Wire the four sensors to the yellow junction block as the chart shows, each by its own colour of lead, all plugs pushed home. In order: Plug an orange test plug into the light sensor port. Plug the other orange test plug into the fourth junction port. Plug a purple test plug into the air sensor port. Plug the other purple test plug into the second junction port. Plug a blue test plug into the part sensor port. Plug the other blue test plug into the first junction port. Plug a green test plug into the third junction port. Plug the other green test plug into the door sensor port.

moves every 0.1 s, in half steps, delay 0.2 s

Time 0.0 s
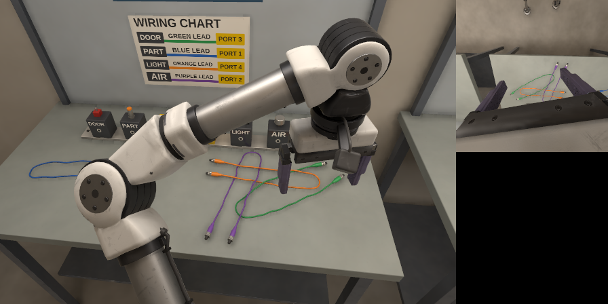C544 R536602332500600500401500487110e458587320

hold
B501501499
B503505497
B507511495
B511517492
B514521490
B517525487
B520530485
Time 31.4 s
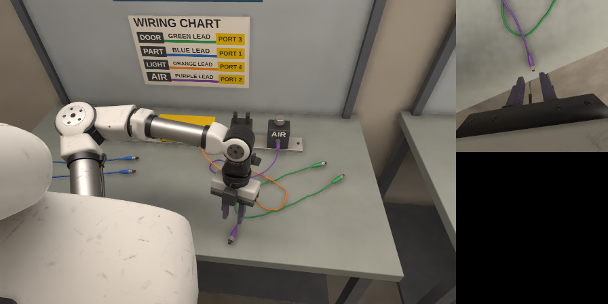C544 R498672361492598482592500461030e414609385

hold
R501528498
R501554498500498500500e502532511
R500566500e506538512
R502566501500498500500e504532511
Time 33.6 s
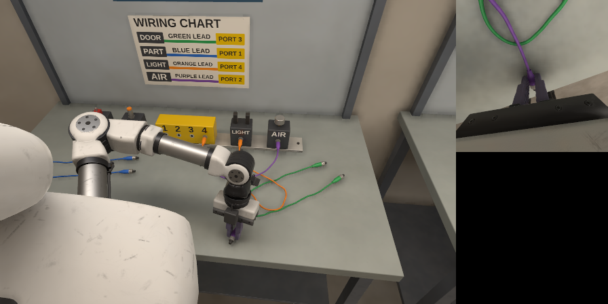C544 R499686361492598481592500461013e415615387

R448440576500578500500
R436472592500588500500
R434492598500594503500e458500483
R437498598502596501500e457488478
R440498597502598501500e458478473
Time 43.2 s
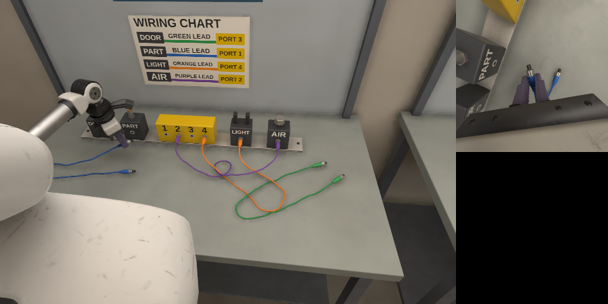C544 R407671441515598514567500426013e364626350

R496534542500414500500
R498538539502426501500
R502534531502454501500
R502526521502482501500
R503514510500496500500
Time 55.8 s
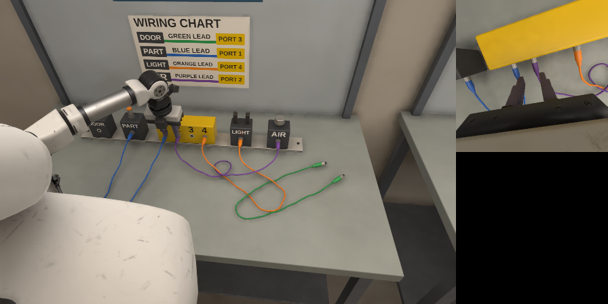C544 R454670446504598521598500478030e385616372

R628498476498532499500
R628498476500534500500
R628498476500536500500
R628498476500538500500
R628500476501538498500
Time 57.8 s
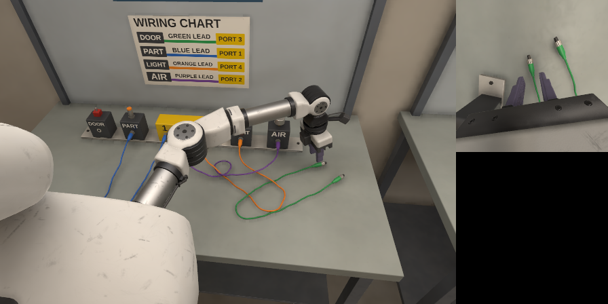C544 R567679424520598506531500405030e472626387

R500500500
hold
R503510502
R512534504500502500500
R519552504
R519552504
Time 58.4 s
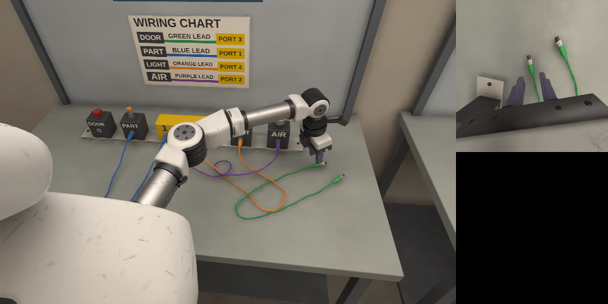C544 R568682425520598506530500405030e473628387

R514540505
R508518503
hold
R500500500500500500470
hold
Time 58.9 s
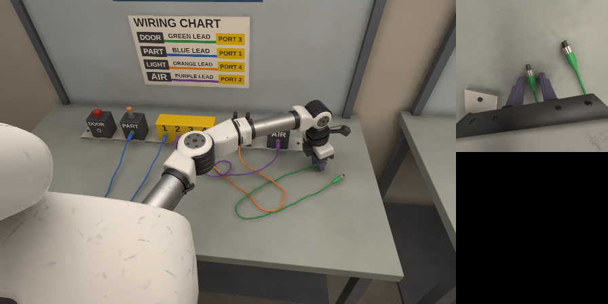C544 R571691426520598506530500405030e477633385

hold
hold
hold
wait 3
R497462500500498500500
R492422501500496500500
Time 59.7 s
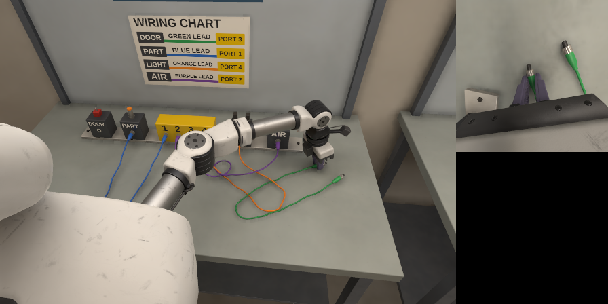C544 R572691426520598506530500405013e477633385

R465402504500488500500
R432410507500478500500
R400440510500470500500
R378474513499468502500
R368498513497464500500e367490521
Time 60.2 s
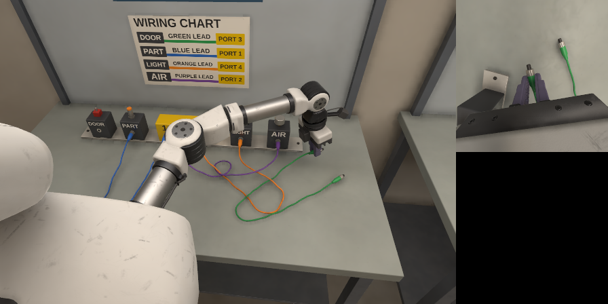C544 R562671427519598509541500409013e463621389

R365504514497460500500e372494511
R365502514499458502500
R365500514499458502500
R364500515499458502500
R364502515497456500500
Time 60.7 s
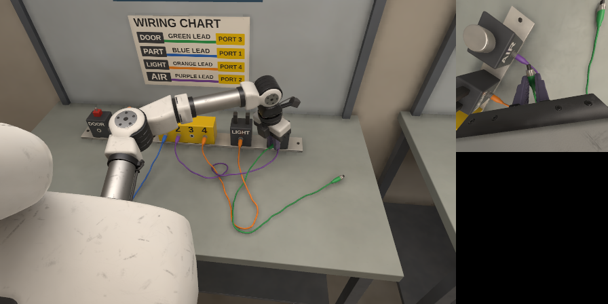C544 R526669430515598515570500429013e429617391

R364502515498458499500
R365502514500460500500
R366502515499460502500
R369504515499464502500
R374510521499468502500
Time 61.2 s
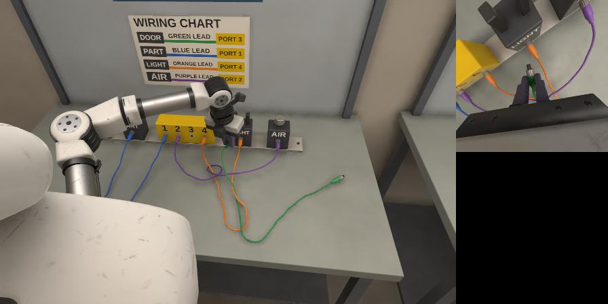C544 R490670433509598520592500461013e401614381

R387518528500472500500
R422532537500480500500
R459544542499486502500
R486540535
R499526524502498501500
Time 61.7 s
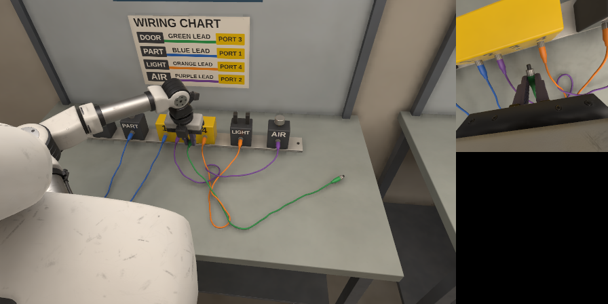C544 R462675441504598520599499485013e388617374

R500512513
R500504503
hold
hold
hold
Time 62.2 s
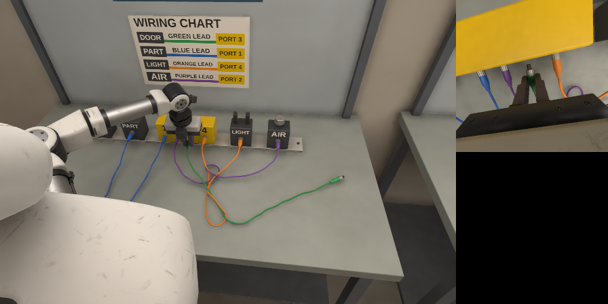C544 R461680445502598521599500487013e390619376

R502500504
R502500507
R504500508
R503500510
R503500510
R502500511
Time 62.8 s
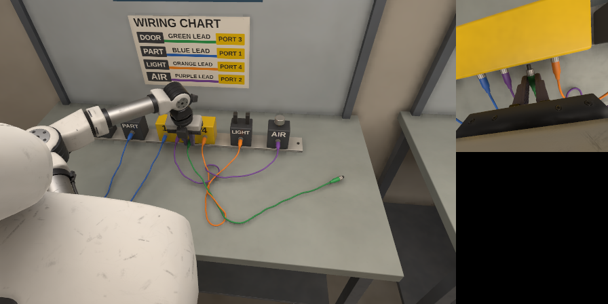C544 R462680447502598521599500487013e391619377

R502500511
R503500512
R502500514
R502500517
R503500520
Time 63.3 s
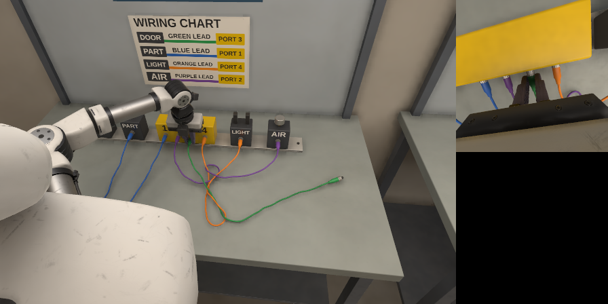C544 R462680449502598520599500488013e393619378

R503502520
R504500515
hold
hold
R501502506
R500500500
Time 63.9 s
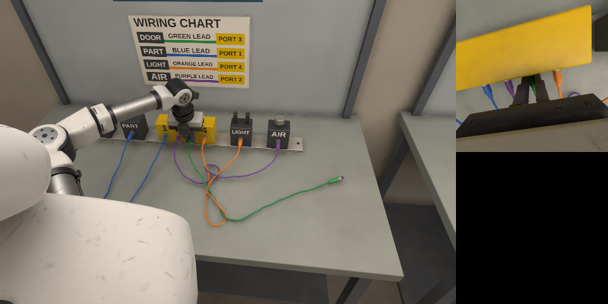C544 R462680450502598519599500488013e394619379

R500500497
hold
hold
R500500497500500500517
hold
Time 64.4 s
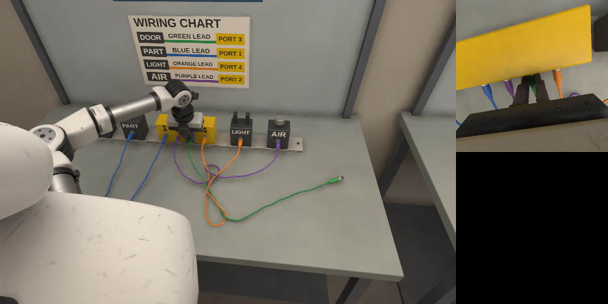C544 R462680450502598521599500487013e393619378

hold
hold
hold
hold
R502494497
R512468484
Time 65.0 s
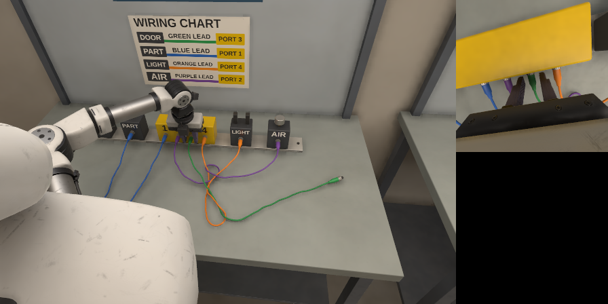C544 R462680449502598521599500487030e393619378

R528444469500504500500
R566450459500514500500e524478508
R604470455500520500500e549488524
R621488455498526499500e563496532
R624494458500530500500e570498533
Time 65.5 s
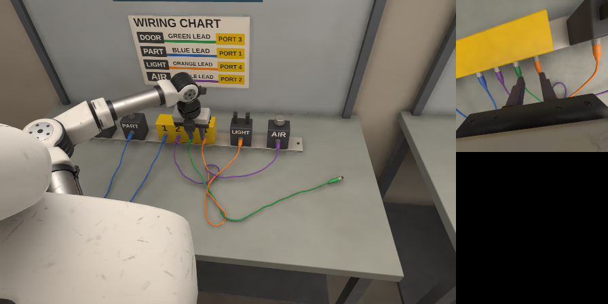C544 R476670441504598521598500479030e398614380

R624498458500534500500e578504533
R627500457500536500500
R627502457500538500500
R626502455500540500500
R625502456498540499500
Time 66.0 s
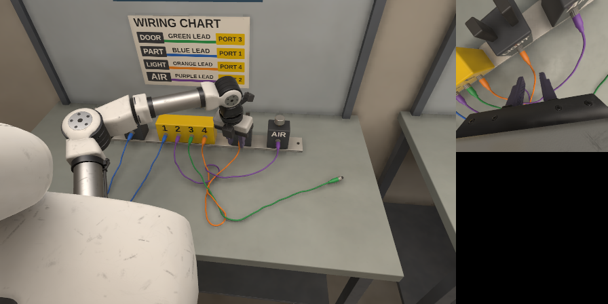C544 R510670430510598518586501449030e419615388

R627500457498538499500
R624500458501538498500
R622500457501538498500
R622500457501536498500
R624502455500534500500
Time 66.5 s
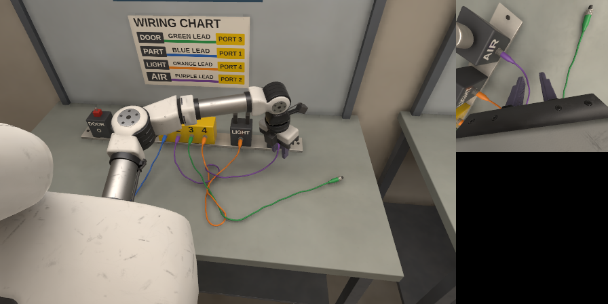C544 R544670419516598513563500422030e446617391

R621506458500530500500
R612510461501524498500
R587526470501518498500
R559540482501512498500
R530542493501506498500
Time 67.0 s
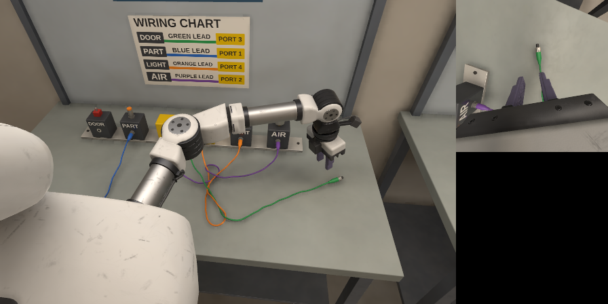C544 R574673408518598508541500409030e475622385

R511530498
R500516500
hold
hold
hold
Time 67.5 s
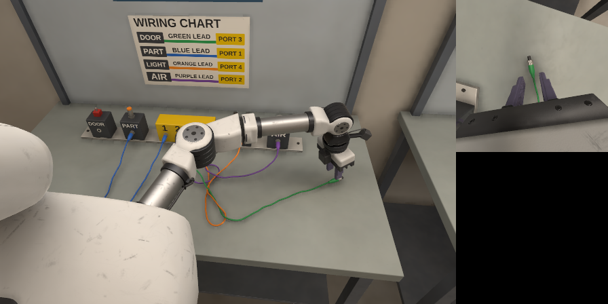C544 R578680407519598508538500408030e478625384

R508524503500502500500
R515550506
R518558506
R514544505500502500500
R508524503
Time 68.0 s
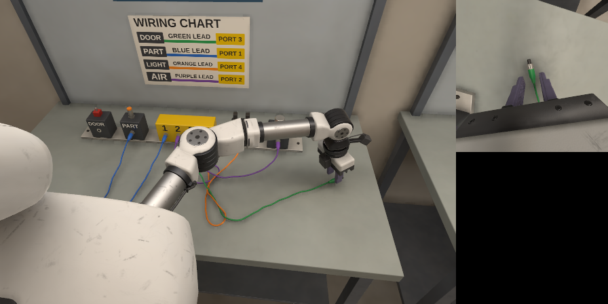C544 R580688408519598508537500407030e481630383

hold
hold
R500500500500500500470
hold
hold
hold
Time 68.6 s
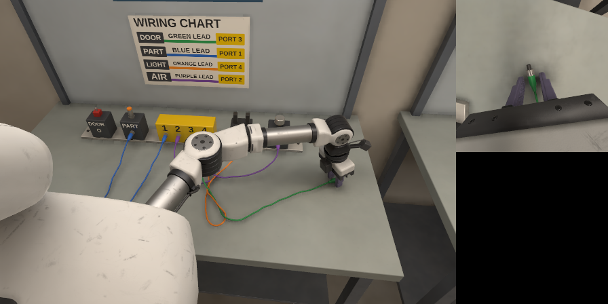C544 R581691409519598508536500407023e482631383

hold
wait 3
R497464500500498500500
R492426501
R469404504500494500500
R442410511500490500500
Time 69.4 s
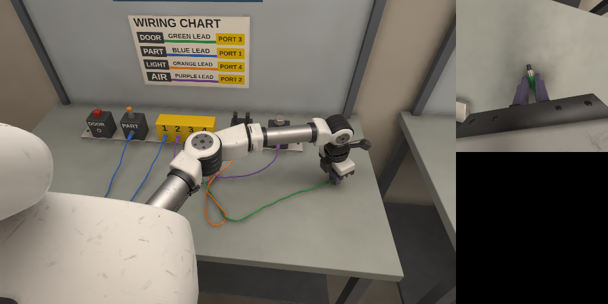C544 R581686409519598508537500407013e481628383

R410440517500488500500
R387474521499488502500
R376494522497486500500
R376500522497484500500
R376500522499484502500e379496512
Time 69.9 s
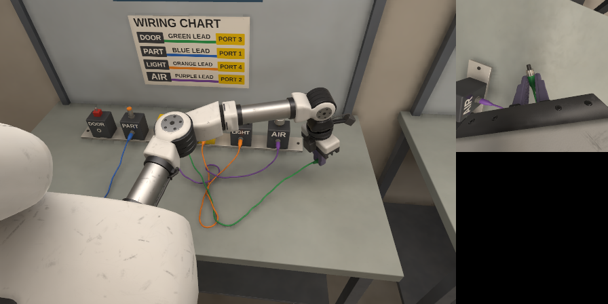C544 R559670412518598510546501411013e456618390

R374502521499484502500e382500504
R374502521499482502500
R376500522499480502500
R375500524500480500500
R375502524500480500500
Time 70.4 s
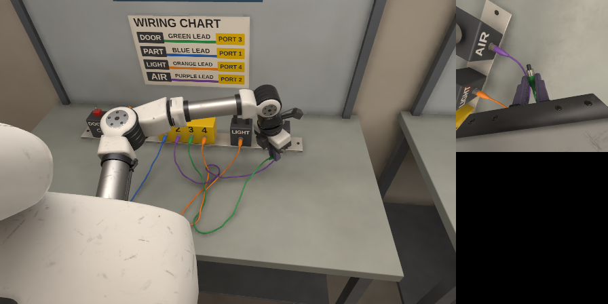C544 R526669418517598513560500420013e425617390

R375502524499480502500
R376502522499480502500
R376502522499478502500
R376500522500478500500
R376500522500478500500
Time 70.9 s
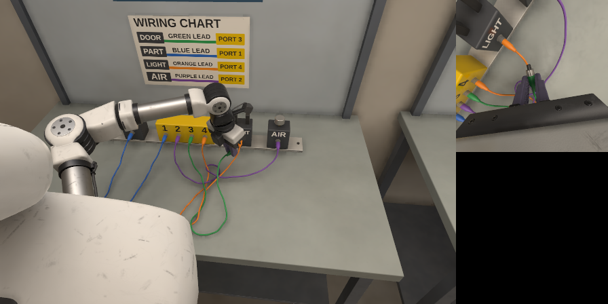C544 R492670424514598516574500432013e398616380

R376502522499478502500e424510448
R376502519499480502500
R374502521500480500500
R376500522500478500500
R376500522500478500500
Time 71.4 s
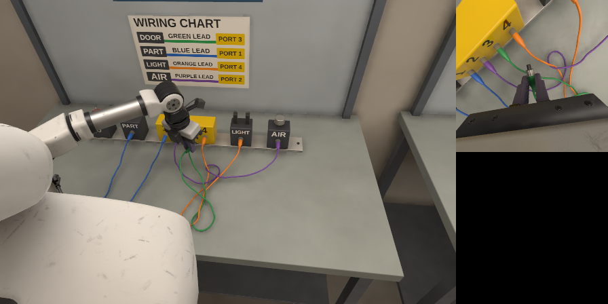C544 R459670429511598518586500448013e377618365

R378500523499480502500
R378498523499482502500
R378498523500482500500
R377498521500482500500
R377500521500482500500
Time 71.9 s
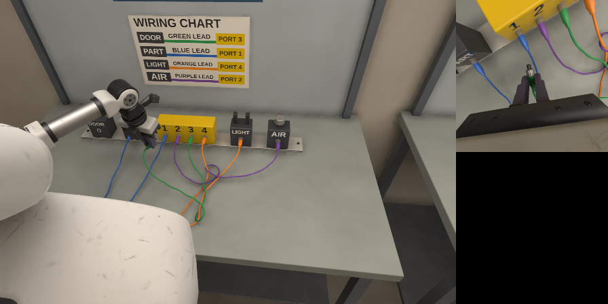C544 R425670435507598519594500465013e365620351

R377500521502484501500
R376502522500486503500
R379502522499486502500
R388510526500488500500
R404522528502490501500
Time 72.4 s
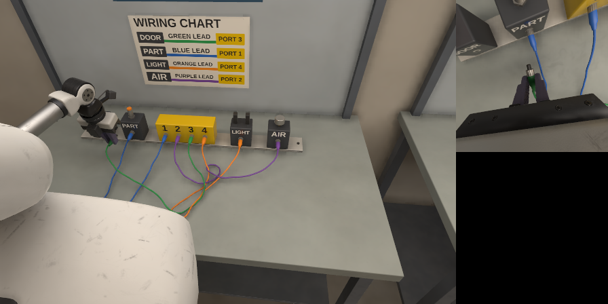C544 R392670440504598520598500480013e361622343

R436536529502492501500
R467542528502494501500
R487536520
R496526512
R501512506
